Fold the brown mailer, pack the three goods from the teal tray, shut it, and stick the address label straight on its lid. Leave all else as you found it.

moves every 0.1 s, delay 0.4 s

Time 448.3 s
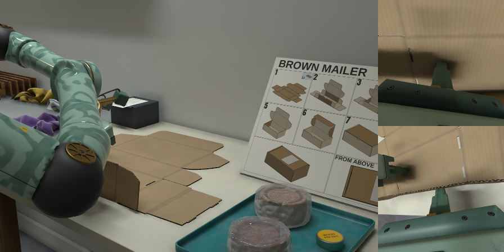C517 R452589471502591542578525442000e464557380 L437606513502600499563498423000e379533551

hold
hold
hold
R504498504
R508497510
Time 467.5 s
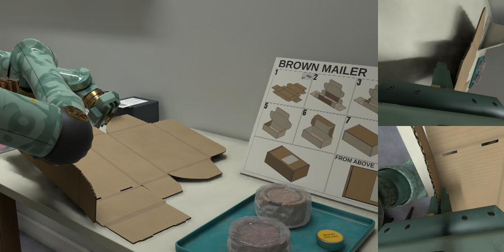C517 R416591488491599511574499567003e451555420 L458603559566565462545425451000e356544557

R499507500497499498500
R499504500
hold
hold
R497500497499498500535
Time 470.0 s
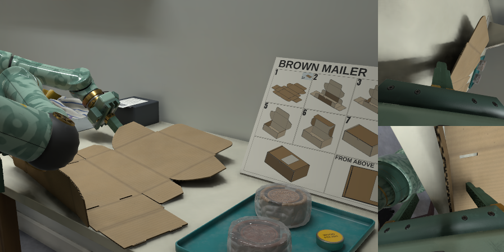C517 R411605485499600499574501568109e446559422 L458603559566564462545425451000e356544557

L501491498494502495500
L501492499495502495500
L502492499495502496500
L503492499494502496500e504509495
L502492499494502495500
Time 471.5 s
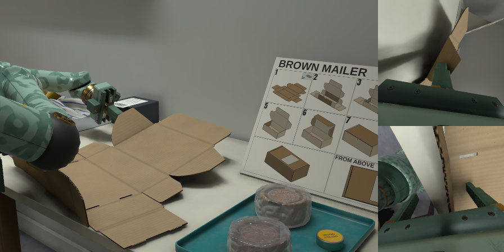C517 R411604485499600500574501568109e446559422 L459589553572534439522406474000e357553553

L494486488495505498500
L494487488495506498500e500508495
L493489490496506498500
L492492491497506499500
L491493491497507499500e502503497
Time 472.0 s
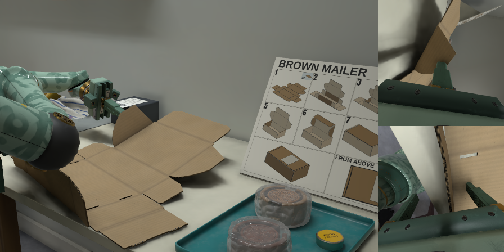C517 R411605485499600500574501568109e446559422 L458582547570524432515403482000e356556551

L491494490497508500500
L492494491498507500500e502503498
L493494492499506500500
L494496493499505500500e502503497
L496497496499503500500
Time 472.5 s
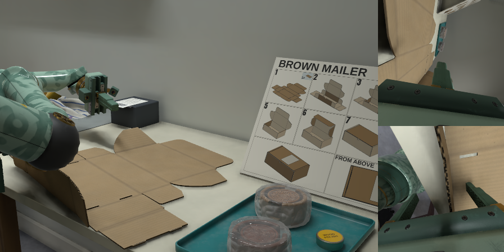C517 R411605485499600500574501568109e446559422 L454576541562517423511401487000e355559550

L498499498499502500500
hold
hold
hold
hold
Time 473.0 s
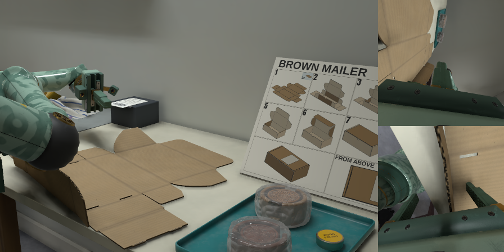C517 R411605485499600500574501568109e446559422 L450574537554515417510401489000e356560549

hold
hold
L501501501
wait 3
L500502504502499501514
L500504509505498503508e500501500
L502507514507497505500
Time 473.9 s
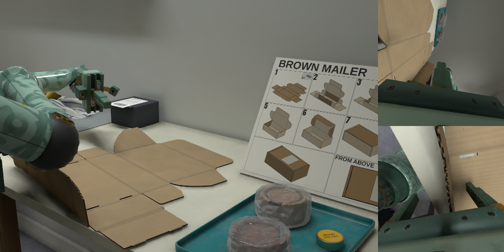C517 R411605485499600500574501568109e446559422 L450574537553514417510401489000e357560548

L503509516509497506500e505498500
L503510518511496506505
L503511518511496506510
L503510519510496506500
L502509518510496506505
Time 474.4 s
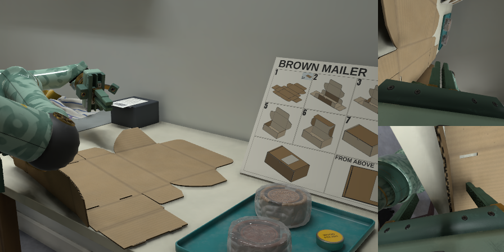C517 R411605485499600500574501568109e446559422 L450576543555526421516403480006e358559549

L502509518511496506500
L503508519511496506504
L503509519511496507500
L502509518510497506505
L502509518510497506500
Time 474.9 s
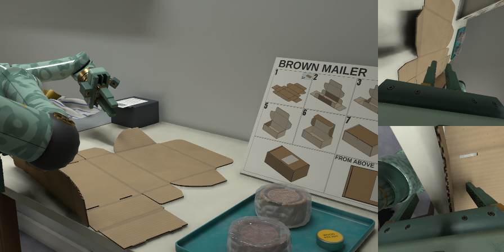C517 R411605485499600500574501568109e446559422 L452582553556547432529412463021e359555551

L504511516509497505500
L510516508503497501500
L515521500498498498500
L517522493497499497500
L516519488
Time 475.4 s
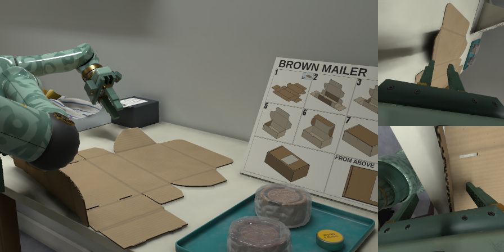C517 R411605485499600500574501568109e446559422 L453586562554564445540423450030e362552552

L512515488
L508511491500500500500
L504506495
hold
hold
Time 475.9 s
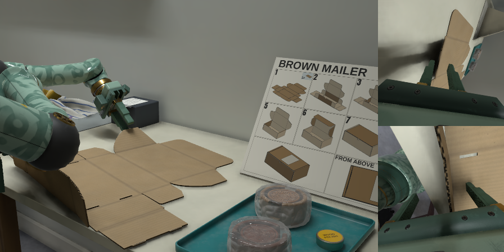C517 R411605485499600500574501568109e446559422 L460597560556562445539421452030e370554547

hold
L501500500501500501500
L502501499502500502503
L502501497503500502500
L503501497505500503493
L503502497505500504500
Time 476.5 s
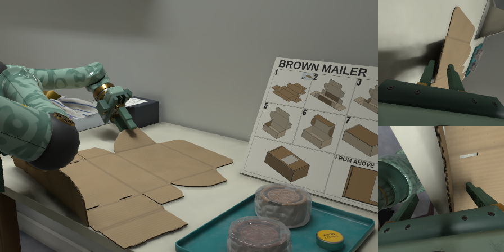C517 R411605485499600500574501568109e446559422 L462599558557561445539421452030e372555546

L503502496505500504492
L503502496505500504500
L503501497505500504497
L504502496505500504500
L503503495505500504497
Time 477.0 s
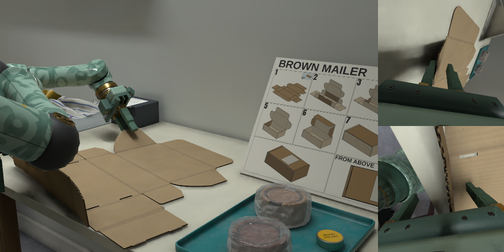C517 R411605485499600500574501568109e446559422 L463599556553568450543427447026e372555546

L502504496505500504500
L502504497505500504500
L502504497504500504500
L502504498504500504497
L502503498503500503507
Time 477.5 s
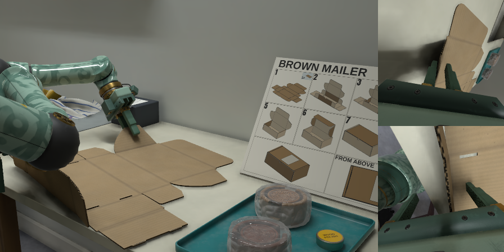C517 R411605485499600500574501568109e446559422 L464600554548576457548436440019e373554546

L502502498502500502500
L501502499
hold
hold
hold
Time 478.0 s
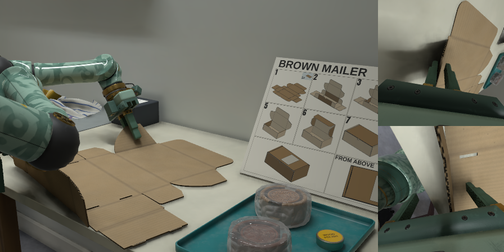C517 R411605485499600500574501568109e446559422 L465602553542583463553444436017e375553545

hold
hold
L501500500500500500484
hold
hold
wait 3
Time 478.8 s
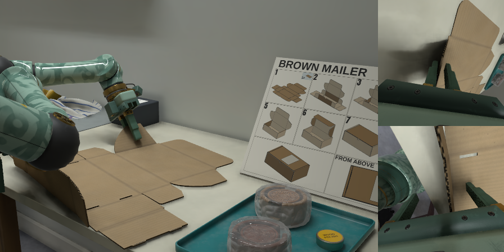C517 R411605485499600500574501568109e446559422 L466603552541584464553446435015e376553545

L499498500502500498500
L499493500503500496500
L498487499504500493500
L498483498505500490500
L496481498505500490500
L495480497505500490500
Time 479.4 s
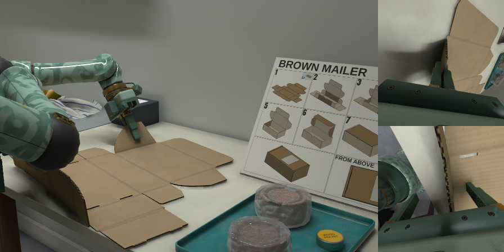C517 R411605485499600500574501568109e446559422 L466602552544583465551445434002e375553545

L493480496504501490500
L491481495503502489500
R499507498 L491482493502502490500
L491483492502503490500
L491484491501503490500
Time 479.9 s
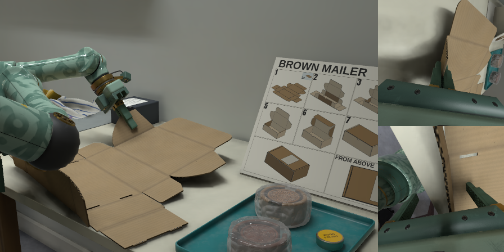C517 R411604485499600500574501568109e446559422 L464591551561575475539444427003e360556550

L491485491501503491500
L490485491501504491500
L489486490501504490500
L489488491501504490500
L489489491501504491500
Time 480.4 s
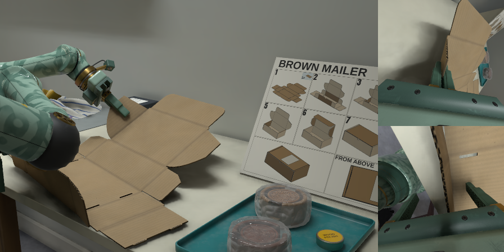C517 R411604485499600500573501568109e446559422 L460582548574563478526442423003e349558552

L489490491502504491500
L489490490502504491500
L489491489502505491500
L488492488502505491500
L488493488501505491500
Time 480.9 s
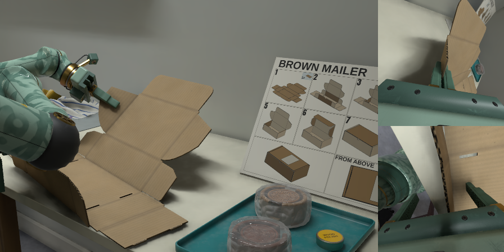C517 R411604485499600500573501568109e446559422 L455575545585547477509444418003e337559551

L488493489501506491500
L488495489502507492500
L489496490501507492500
L489497490501507492500
L488497489501507492500
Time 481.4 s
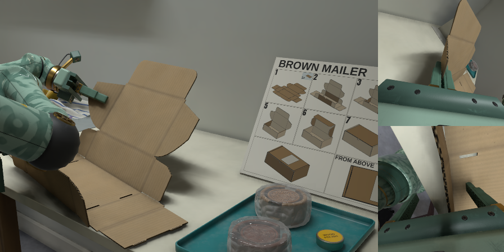C517 R411604485499600500574501568109e446559422 L448569539592529473490452413003e325561549

L488498489502508492500
L490498490502508492500
L490499490502508492500
L490499489502508492500
L490499489502507493500
